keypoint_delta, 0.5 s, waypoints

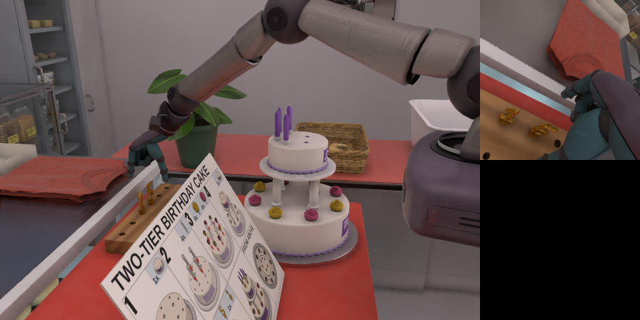R -252 417 1031, 0 100 0, -95 0 31, 60, tips 15 -5 124, 15 98 126, 6 44 74, -10 40 66, -22 39 60. Base. Camera 539, -1 35 94, 100 2 0

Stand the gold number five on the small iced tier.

R501516500468500511534501490t500526500i500479499m500499501r500500501l500500500
